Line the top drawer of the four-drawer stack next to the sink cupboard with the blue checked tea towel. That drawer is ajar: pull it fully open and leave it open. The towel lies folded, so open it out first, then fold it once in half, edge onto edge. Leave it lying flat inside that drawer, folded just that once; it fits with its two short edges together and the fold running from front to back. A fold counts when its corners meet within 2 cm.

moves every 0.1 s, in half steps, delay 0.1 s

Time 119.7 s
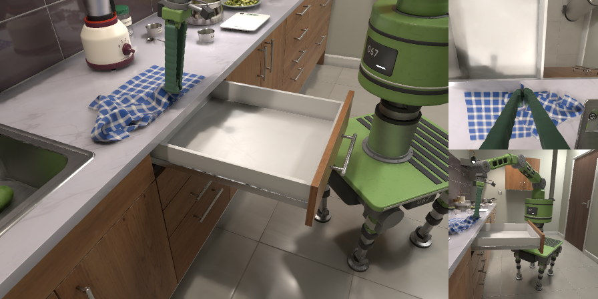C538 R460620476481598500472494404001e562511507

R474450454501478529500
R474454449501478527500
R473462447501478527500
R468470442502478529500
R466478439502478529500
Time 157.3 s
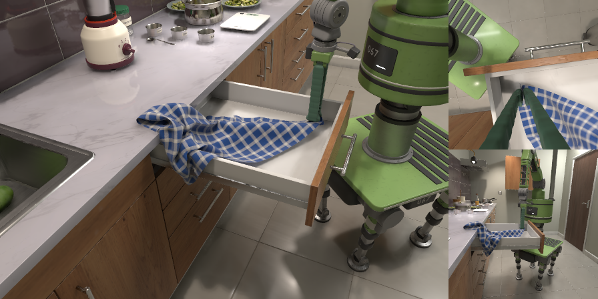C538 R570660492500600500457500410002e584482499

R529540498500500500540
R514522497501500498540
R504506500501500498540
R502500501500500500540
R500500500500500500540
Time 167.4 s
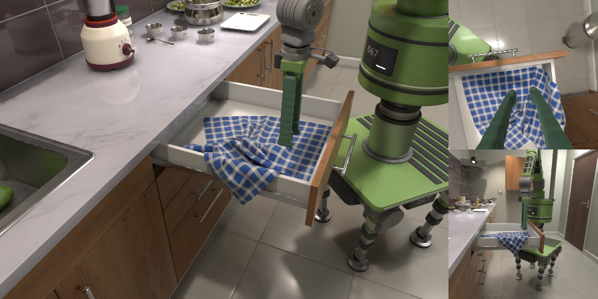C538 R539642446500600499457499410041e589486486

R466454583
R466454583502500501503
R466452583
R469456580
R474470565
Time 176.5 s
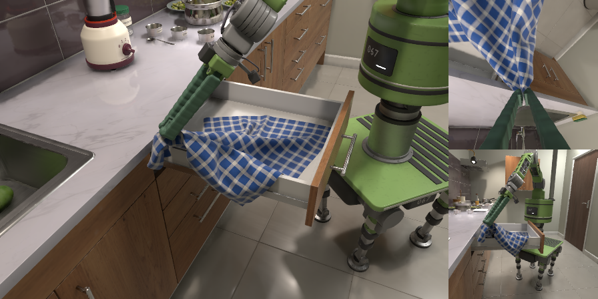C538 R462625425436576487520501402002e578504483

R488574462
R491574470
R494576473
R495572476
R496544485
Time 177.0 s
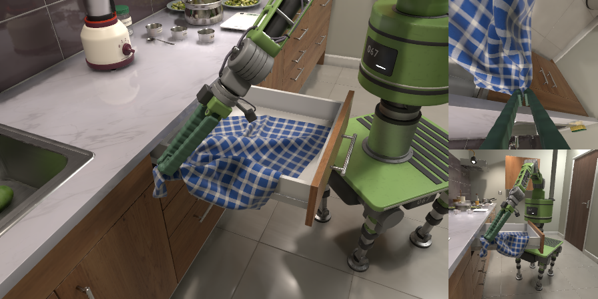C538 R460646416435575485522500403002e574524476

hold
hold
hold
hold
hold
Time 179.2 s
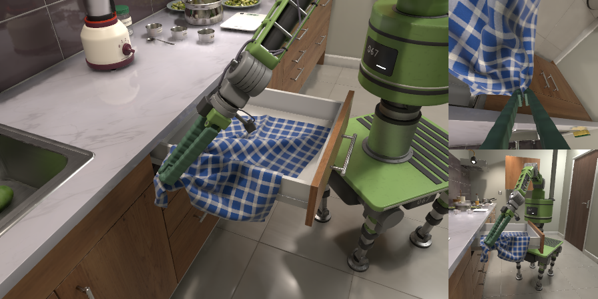C538 R460652417437577487520500402002e573531475

R506550531501512487500
R508550532502512486500
R507546529504510486540
R504528517501506492540
R501510507501502498540
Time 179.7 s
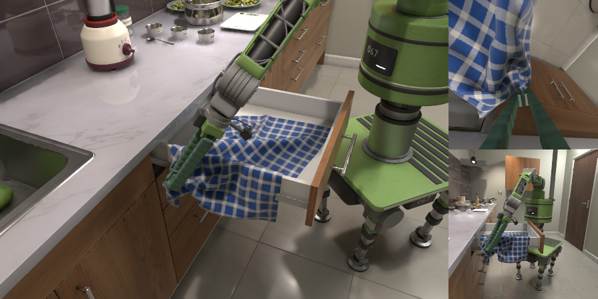C538 R461666425446584495510500401002e571541476

R500500500500500500540
R502502501500500500537
R500500500
hold
hold
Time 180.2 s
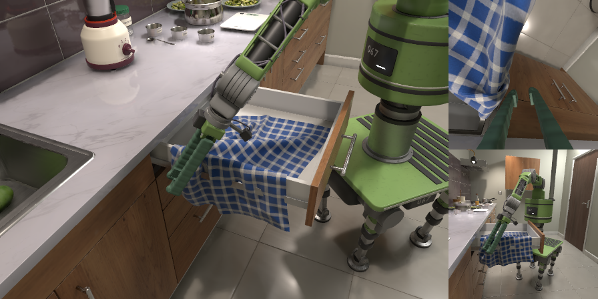C538 R461666425446584495510500400038e570542477

hold
hold
R500494500
R501466498
R504434495
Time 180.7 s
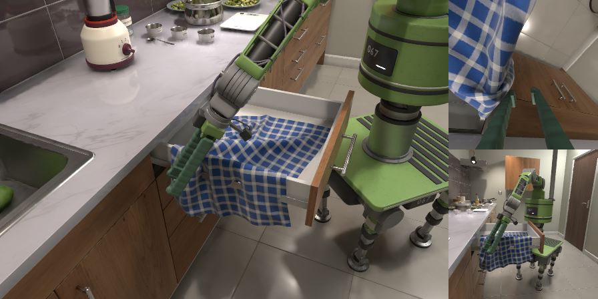C538 R461665425446584495510500400045e570542477

R512416499499504497500
R525416509500508491500
R544420524498512484500
R560424537498518479500
R569428546498522475500
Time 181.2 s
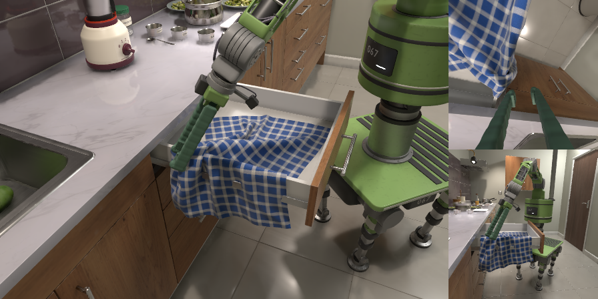C538 R469643428451587496503498400045e573521478

R573434547497522472500
R577440553497522472500
R582450558498520475500
R583464560498520475500
R585476566498520475500
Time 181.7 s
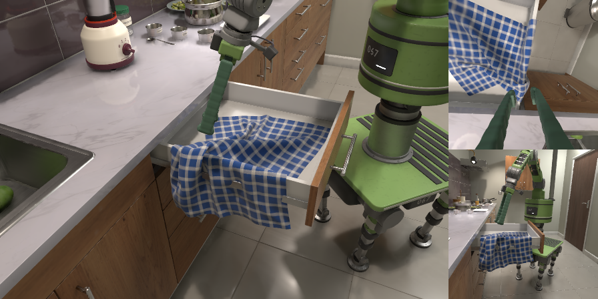C538 R489627442470595500483495402045e580497486

R585486570499518478500
R587494571498516479500
R587498571498514479500
R584498572498514479500
R586498573500516480500
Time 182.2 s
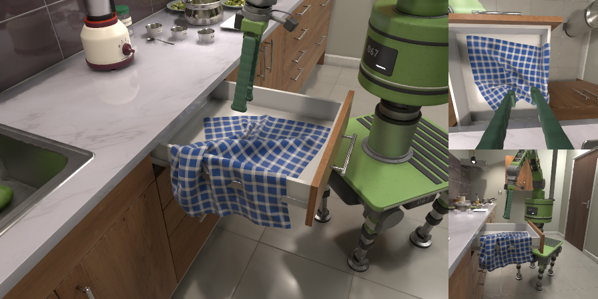C538 R512624460486599500468496405045e586481497

R584498567500516480500
R567506556499512482500
R548512541499508487500
R526512520
R508504506502502496500
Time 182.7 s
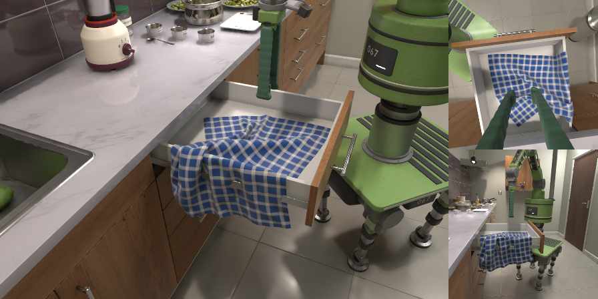C538 R529625475499600499458499409045e590473505

hold
hold
R485514515504496511500
R467524531510494522497
R460526537510494526500
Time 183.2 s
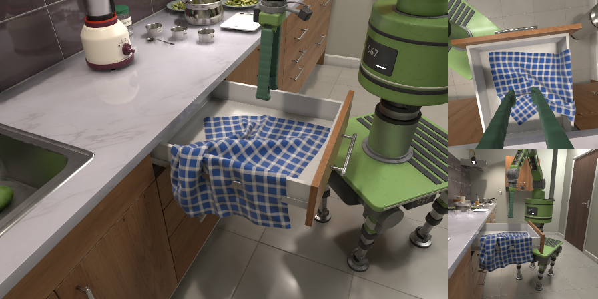C538 R527627478495600502459500409045e590473505

R461526535512494527500
R463524534512494527500
R462524531510494526496
R465522530508494526500
R467520529510494522500
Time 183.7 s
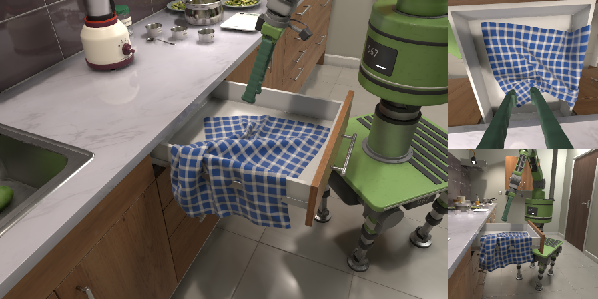C538 R516634487471595510464499407041e588475504

R469520526509494519500
R463524530508494521500
R458532536506496520500
R451538537507496518500
R439548543505496513500
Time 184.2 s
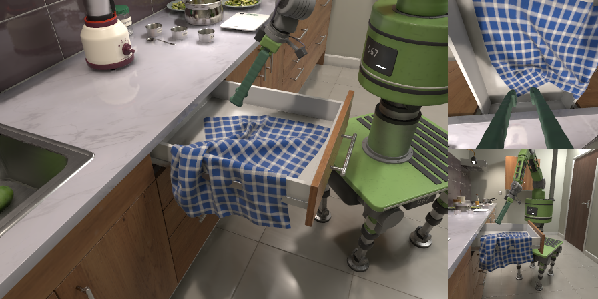C538 R506641496455588515469500405041e583481502

R431558548502498510500
R427566551
R432566545501500503500
R444564532
R457562523
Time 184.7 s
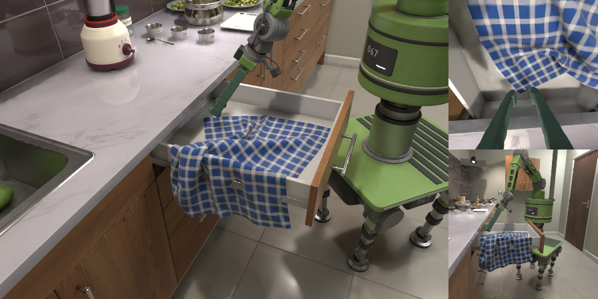C538 R489658508450585516470500405041e568497507

R475552511
R487536505
R496516500
R498506499
hold
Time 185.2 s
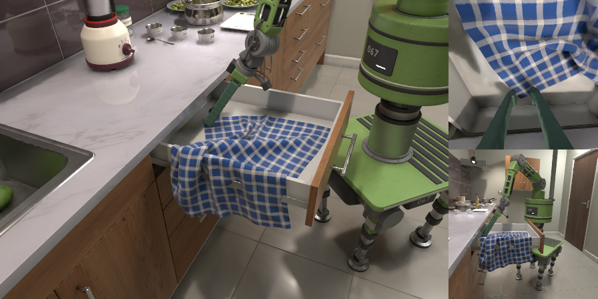C538 R484668510450585516470500405041e562509509

R500500500500500500490
R500500500500500500490
R500502500500500500490
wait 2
R500500500500500500490
R500500500500500500490
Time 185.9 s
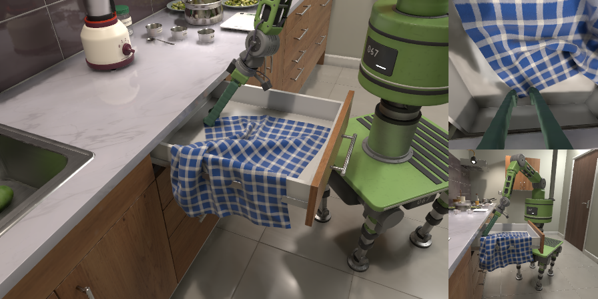C538 R484668510450585516470500405033e562509509

R500502500500500500490
R500502500500500500490
R500500500500500500490
R500500500500500500492
R498502499500500500495
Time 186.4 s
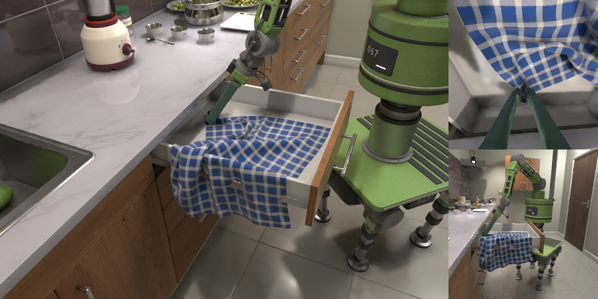C538 R484668510450585516470500405010e562509509

hold
R500500500
hold
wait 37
R506486511504510511500
R511474525507520518500
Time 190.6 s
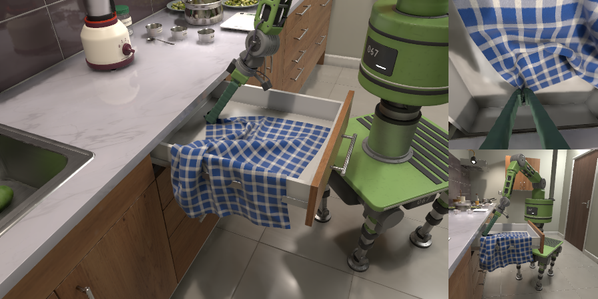C538 R484668510450585516470500405002e562509509

R509476534509524519500
R505490544509528515500
R504500552510532513500
R503500554510530513500
R504504556508526512500
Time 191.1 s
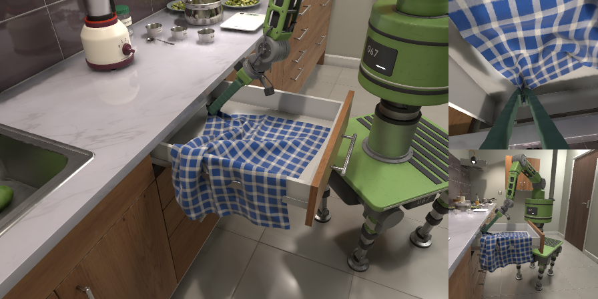C538 R486664520443575534449500414002e563511504

R499506556505522509500
R495510550505516504500
R493512541504510502538
R495510522
R499504506
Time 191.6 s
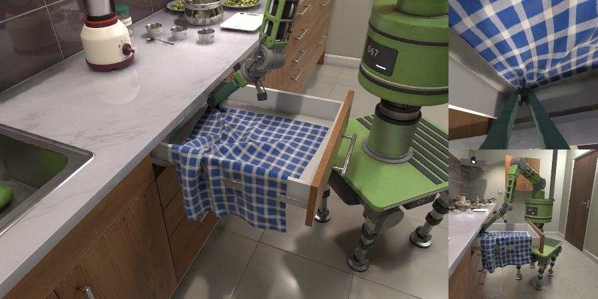C538 R485666534446570547434500424002e560517505

R500500500
hold
hold
hold
hold
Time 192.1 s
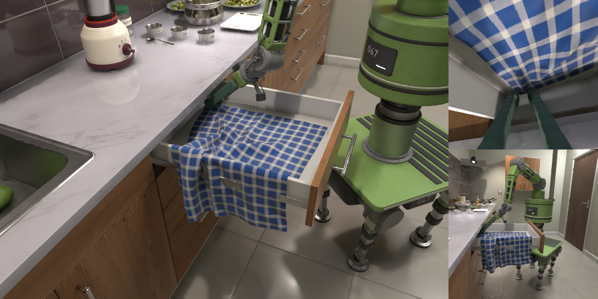C538 R485666535446570547434500425030e560518506

hold
hold
R503496497
R515478487
R529460473
